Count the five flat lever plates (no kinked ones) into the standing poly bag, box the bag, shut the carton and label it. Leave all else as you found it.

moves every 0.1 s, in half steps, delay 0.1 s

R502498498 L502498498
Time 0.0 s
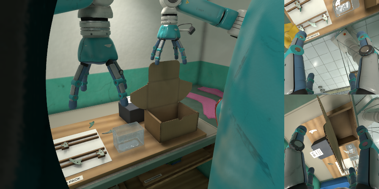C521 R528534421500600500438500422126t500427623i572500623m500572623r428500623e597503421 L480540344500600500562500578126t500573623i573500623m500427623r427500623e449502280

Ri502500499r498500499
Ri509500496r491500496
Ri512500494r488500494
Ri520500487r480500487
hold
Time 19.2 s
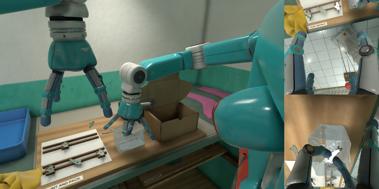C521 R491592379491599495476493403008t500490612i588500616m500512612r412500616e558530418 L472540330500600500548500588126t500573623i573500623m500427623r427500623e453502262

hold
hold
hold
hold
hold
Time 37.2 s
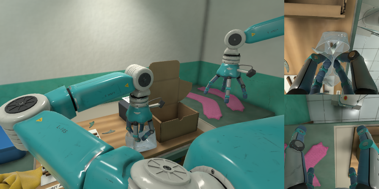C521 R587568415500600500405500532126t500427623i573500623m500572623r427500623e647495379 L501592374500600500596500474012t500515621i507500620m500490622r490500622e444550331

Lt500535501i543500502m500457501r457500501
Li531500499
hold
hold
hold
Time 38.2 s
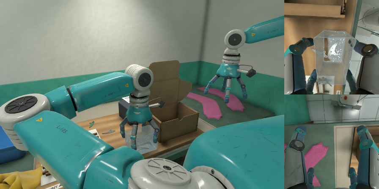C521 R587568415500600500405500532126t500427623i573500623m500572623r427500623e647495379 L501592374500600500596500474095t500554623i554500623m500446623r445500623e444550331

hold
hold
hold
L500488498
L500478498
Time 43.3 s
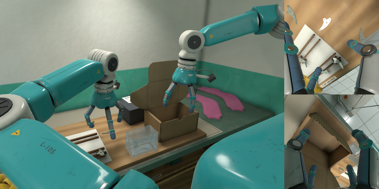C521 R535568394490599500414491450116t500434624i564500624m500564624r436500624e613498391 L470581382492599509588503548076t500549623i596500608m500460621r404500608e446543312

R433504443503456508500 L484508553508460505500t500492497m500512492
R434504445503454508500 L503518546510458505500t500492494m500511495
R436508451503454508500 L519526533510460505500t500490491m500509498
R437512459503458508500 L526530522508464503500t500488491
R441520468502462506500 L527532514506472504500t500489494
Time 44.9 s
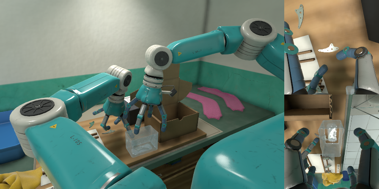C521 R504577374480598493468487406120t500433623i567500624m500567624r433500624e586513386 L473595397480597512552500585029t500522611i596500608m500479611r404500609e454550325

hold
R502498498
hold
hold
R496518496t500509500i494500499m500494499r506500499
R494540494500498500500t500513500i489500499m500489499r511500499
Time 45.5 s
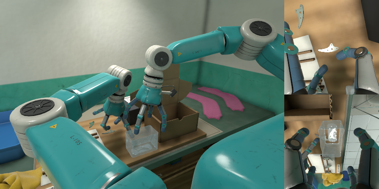C521 R504577374480598493468487406119t500433623i566500624m500566624r434500624e586513386 L473595397480597512552500585029t500522611i596500608m500479611r404500609e454550325

R494550496i489500500m500489500r511500500
R496550498t500507500i488500500m500488500r512500500
R500542498t500504500i488500500m500488500r512500500 L504500494
R500530498t500504500i488500500m500488500r512500500 L505506492
R500514498t500505500i488500500m500488500r512500500 L506508494
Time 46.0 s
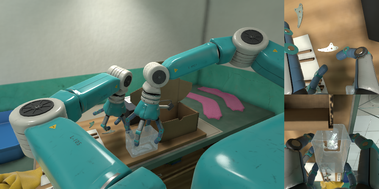C521 R503591374481598493469487406087t500448623i548500623m500548623r452500623e583519388 L474596396480597512552500585029t500522611i596500608m500479611r404500609e454550325

R502502498t500507500i488500500m500488500r512500500 L504510496
R502498498t500508500i488500500m500488500r512500500 L502510498
Rt500509500i488500500m500488500r512500500 L502508500
Rt500512500i488500500m500488500r512500500 L502506500
Rt500512500i488500500m500488500r512500500 L500504498
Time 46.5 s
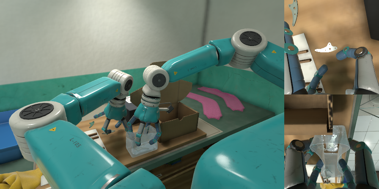C521 R503592374481598493469487406059t500459623i532500623m500531623r468500623e582520388 L474599396481597512552500585029t500522611i596500608m500479611r404500608e454551324

Rt500512500i487500500m500487500r513500500 L500502498r499500499
Rt500512500i487500500m500487500r513500500 L498502498r499500499
Rt500512500i487500500m500487500r513500500 L496502502r499500499
Rt500512500i493500499m500493499r507500499 L494500506r499500499
Rt500513500i494500499m500494499r506500499 L491500515
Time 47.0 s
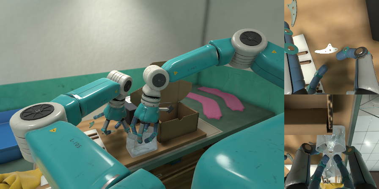C521 R503592374481598493469487406022t500478623i514500624m500514624r486500624e582520388 L474600397481598511552500585029t500521611i596500608m500479611r401500606e454552324

Rt500503499i495500498m500495498r505500498 L487498519r501500501
Rt500503498i489500496m500489496r511500496 L486498521
Rt500506496i484500493m500484493r516500493 L484496521r502500502
Rt500508496i485500493m500484492r516500492 L485496517r502500502
Rt500506497 L489498513
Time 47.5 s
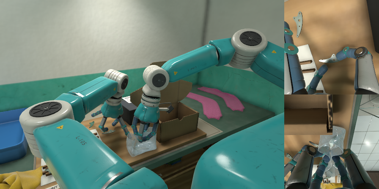C521 R503592374481598493469487406008t500488621i505500621m500509623r490500624e582520388 L470600402481597511552500585029t500521611i596500608m500479611r402500607e456552327

L493498509r502500501
L494496504
L496490502
L498482500r503500502
Lr501500500
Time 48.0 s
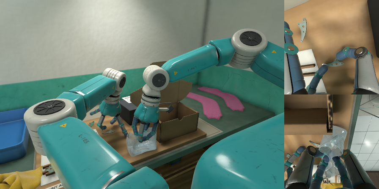C521 R503592374481598493469487406007t500488621i504500621m500509623r490500624e582520388 L468599404481597511552500585029t500521611i596500608m500479611r406500610e458552328

L502492498r497500497
Lr497500497
hold
L502496498
L511494489
L522492478
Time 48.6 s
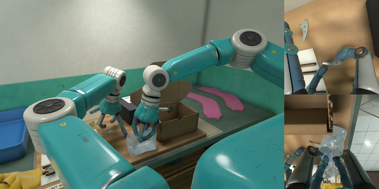C521 R503592374481598493469487406007t500488621i504500621m500509623r490500624e582520388 L468598404480597512552500585029t500521611i596500608m500479611r408500612e458551328

L530492470
L534492467
L528496470
L520500476
L511500485
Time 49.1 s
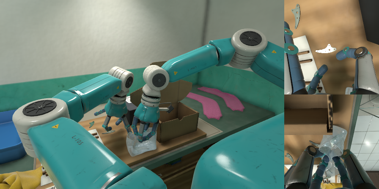C521 R503592374481598493469487406007t500488621i504500621m500509623r490500624e582520388 L475596397480597512552500585029t500521611i596500608m500479611r408500613e455550325

hold
hold
hold
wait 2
L502496500
hold
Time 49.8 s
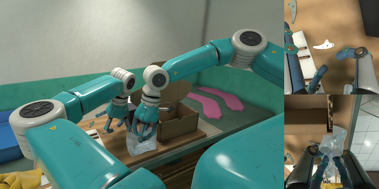C521 R503592374481598493469487406007t500488621i504500621m500509623r490500624e582520388 L476597395480597512552500585029t500521611i596500608m500479611r408500613e454551324

hold
L500498500
hold
hold
L500504496
L500508496
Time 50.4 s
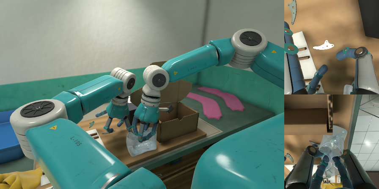C521 R503592374481598493469487406007t500488621i504500621m500509623r490500624e582520388 L476597396480597512552500585029t500521611i596500608m500479611r408500613e454551325

L500508498
L500506498
Lr496500497
L500504498r496500496
Lr496500496
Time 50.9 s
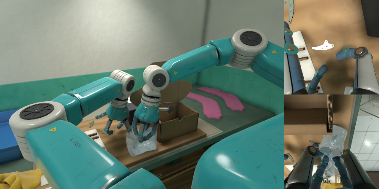C521 R503592374481598493469487406007t500488621i504500621m500509623r490500624e582520388 L476599395481598511552500585029t500521611i596500608m500479611r407500611e454552324

R502496498
R507496491 Lr496500496
R513496483
R514496479 Lr496500496
R514494477 L502500498r496500495
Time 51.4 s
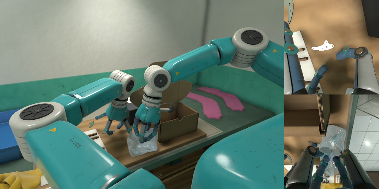C521 R504592372481598493469487406007t500488621i504500621m500509623r490500624e583519388 L476599395481598511552500586029t500521611i596500608m500479611r404500609e454552324

R516494477
R514494479 Lr496500495
R509496487 Lr496500495
Lr496500495
Lr496500495
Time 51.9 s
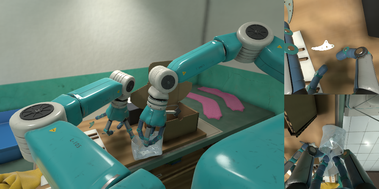C521 R508591367480598493469487406007t500488621i504500621m500509623r490500624e585515387 L476599395481598511552500586029t500521611i596500608m500479611r403500608e454552324

Lr498500496
Lr498500496
L496500502r498500496
R500498498 L490500505r498500496
L484498505r497500496
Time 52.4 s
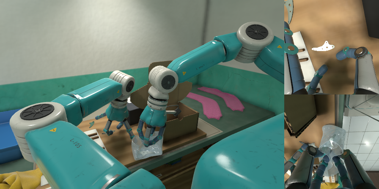C521 R508591367480598493469487406007t500488621i504500621m500509623r490500624e585515387 L476600396481598511552500585029t500521611i596500608m500479611r402500607e454552324

L477498508r497500495
L471498512r497500495
L467496513r498500497
L469494512r499500500
L469494512r500500501
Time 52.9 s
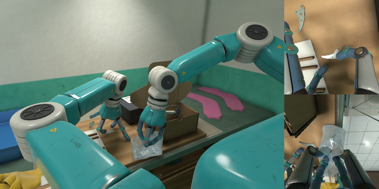C521 R508591367481598493469487406007t500488621i504500621m500509623r490500624e585515387 L468600399481597511552500585029t500521611i596500608m500479611r402500606e454552324

L473498512r502500502
L477500508
L482498505r501500500
L488498503
L496490500
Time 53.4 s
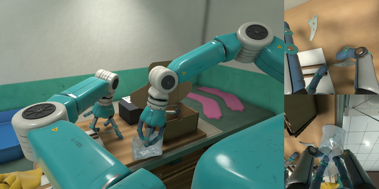C521 R508591367481598493469487406007t500488621i504500621m500509623r490500624e585515387 L461600401481597511552500585029t500521611i596500608m500479611r402500607e454552325

L500482500r501500501
L502484498r499500499
hold
hold
hold
R500480498 L509490485502476498500t500499500m500501500
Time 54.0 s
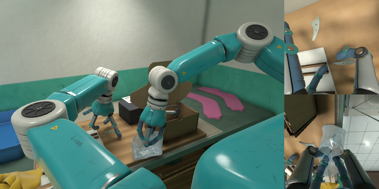C521 R508591367481598493469487406007t500488621i504500621m500509623r490500624e585515387 L461598401481597512552500585029t500521611i596500608m500479611r405500610e455551325

R500460498 L518484471504454494500
R500440500 L523480464506444494500
R502426502 L525480464504438494500
R506418506 L527480464503436492500
R513416511 L529482464503434492500
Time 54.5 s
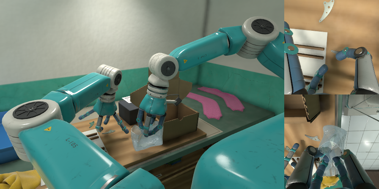C521 R508580367480598493469487406007t500488621i504500621m500509623r490500624e587511386 L466594395481598507514496599027t500520611i596500608m500480611r405500610e453550323

R534432529 L529484464503434492500
R554456548 L532486468504436494500
R563480559 L534490473504436494500e498478494
R565496561 L536492477505436492500e498476494
R565502557e563496531 L541496481505434492500
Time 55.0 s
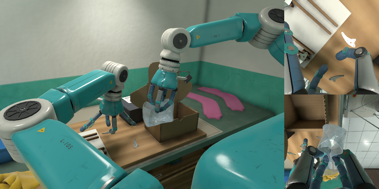C521 R518565378480598493469487406007t500488621i504500621m500509623r490500624e600505391 L474591386486599500453493588027t500520611i596500608m500480611r405500610e451547320

R558502552 L543502485503434492500
R545500539 L545502489504436494500
R532502528 L545508491503436492500
R515498515 L546508495505436492500
R504496502 L546510495504436494500
